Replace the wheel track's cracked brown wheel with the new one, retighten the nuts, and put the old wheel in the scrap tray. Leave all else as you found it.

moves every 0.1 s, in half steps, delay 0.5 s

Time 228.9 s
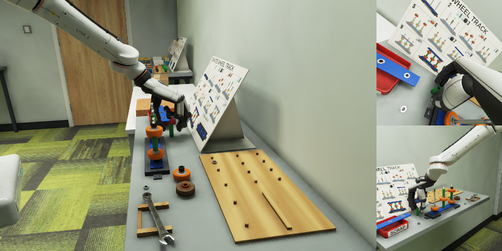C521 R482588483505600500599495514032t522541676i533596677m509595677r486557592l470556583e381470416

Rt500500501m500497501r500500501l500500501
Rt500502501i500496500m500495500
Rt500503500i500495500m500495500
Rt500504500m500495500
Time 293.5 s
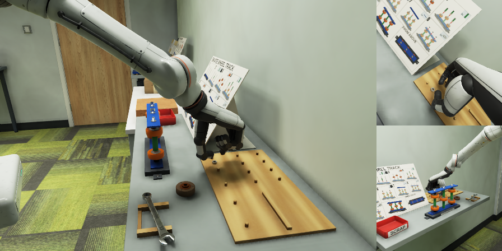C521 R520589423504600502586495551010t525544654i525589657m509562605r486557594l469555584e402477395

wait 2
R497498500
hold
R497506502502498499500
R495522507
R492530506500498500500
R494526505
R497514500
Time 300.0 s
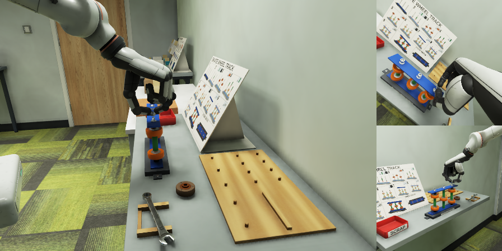C521 R476557424505600501596495529000t524551655i526579657m509563595r486559585l470558577e346462391

R500504500
R500504500500504500500
R497504500500514500500
R497500500500526500500
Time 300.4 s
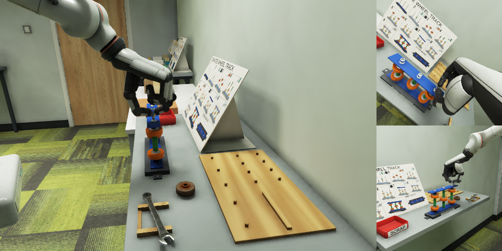C521 R476558424505600501596495529000t524551655i526579657m509563595r486559585l470558577e347462391

R497500500500532500500
R497500500500536500500i501496498
R497500500499536498500t501503499r500500499
R497500500497540500500i501495498m500500499r500501498l500500499
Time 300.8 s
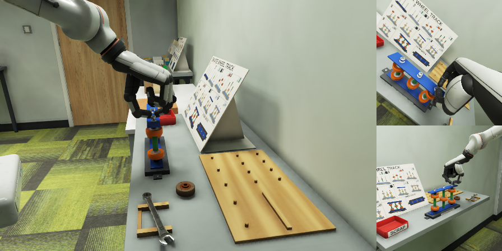C521 R476559424505600501596495527000t524551654i526579657m509563595r486559585l470558577e347462391

R496500498498544501500m500500498r500501497l500500498
R497500500497550500500m500500497l500501498
R497500500497552500500
R497500500497546500500r500501499
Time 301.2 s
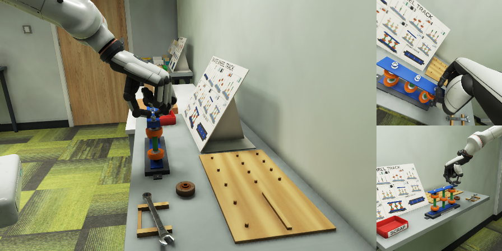C521 R476559424505600501600495501000t524551654i526579657m509563595r486559585l470558577e346462390

R499500498497526500500
hold
Ri501496498m500501499l501500499
Rt500502499i500497498m499500500r500499500l501500500
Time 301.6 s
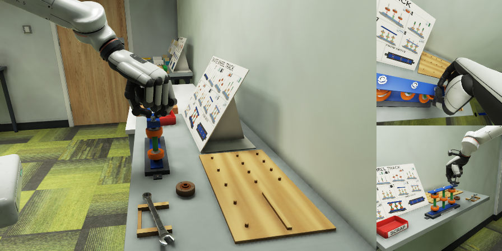C521 R476559423505600499596495472000t525551654i526579657m510563593r486560583l469558575e350462391

Rm500500502r500499502l501499502
Rm500499503
Rm500500503r500499502l500499502
R499500498r500499502
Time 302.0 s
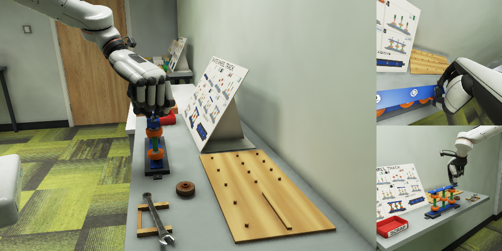C521 R475559423505600497588494452000t525551655i526579657m510563592r486560582l469559574e354462393

hold
hold
Ri500498499m500500501
Rt500501500i500499500m500500501
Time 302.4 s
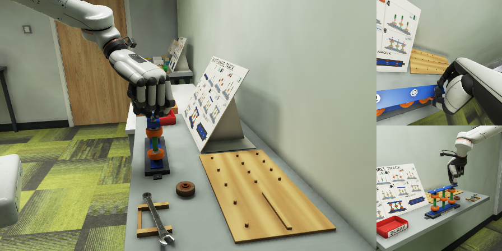C521 R475559423505600497588494452000t525551655i526578657m509562595r486559584l469557576e354462393

Rt500499500i500501500m500500499
Rt500498500i500502500m500500499
Rt500497500i500503500
Rt500496500i499505500m500500501l500500501
Rt500494500i499509500m500499504r500500503l501499503
Rt500496500i499507500m500498506r500499506l501498504
Rt500498500m500498506r500499506l501498504
Rm499501506r500500503l500500502
R499498498m500500503r500500502l500500502
R499496498m500501503l500500502
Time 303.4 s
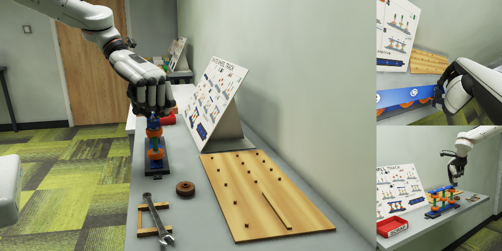C521 R475559423505600497588494452004t525547655i525583657m509562595r486558586l469557578e354462393

R499490498
R500476500r500500501
R500468500501500502500l501500501
R500480500
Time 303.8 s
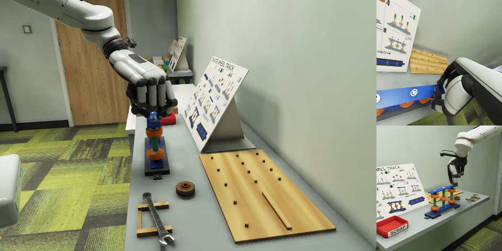C521 R475559423505600497588494452010t525544655i525589657m509561603r486557592l470555582e354462393

R499494498
hold
hold
Rt501501500i500502501
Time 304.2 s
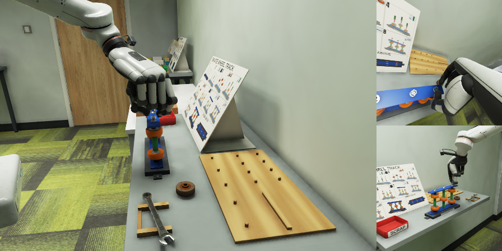C521 R475557423505600497588494452010t525544655i525589657m509561605r486557593l469555584e353462392

Rt524513503i498519508m499500512r499500503
Rt554536496i496553512m497525554r498503534l500499513
Rt562559478i509594490m494593570r493550573l493517548
Rt540572459i510586473m498639530r490626553l479570559
Rt499569454i512545477m501623479r492632508l471611522
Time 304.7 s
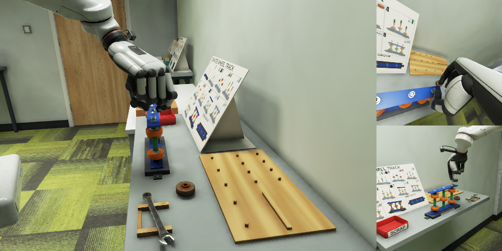C521 R475554423504600497588495452010t525544655i525589657m509561605r486557594l470555585e353462392

Rt484543470i507513489r496587470l481594485
Rt492514488i505505495m501512490r500519488l493539481
Rt500494505i496484515m499479516l500510491
Rt496474517i487438537m499421530r502454524l502487510
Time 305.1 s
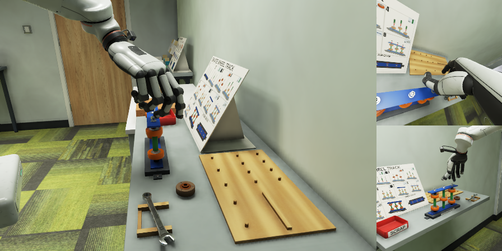C521 R475554423504600498588495452035t590591644i527672661m504624679r482585659l468563623e353462392

Rt480456519i487394536m501369493r506390506l512432519
Rt463443507i496390512m503383443r509377457l523393486
Rt457445491i502432496m503439436r508421426l521413448
Rt471465490i502477495m502485466r504476445l520465444
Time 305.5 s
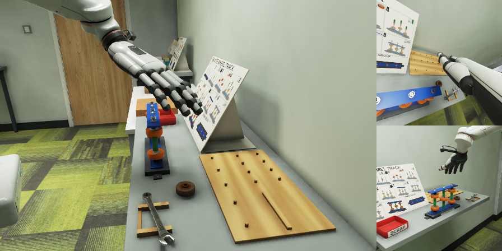C521 R475554423504600497588495452037t585643607i536696646m506707656r476694649l442668627e353462392

Ri500493498m500498493l505495476
Rt494494497i500492498m500500492r500499494l501499492
R498498501500500500500m500500493l500501496
R499484498499500498500i501491497m500499497l500501496
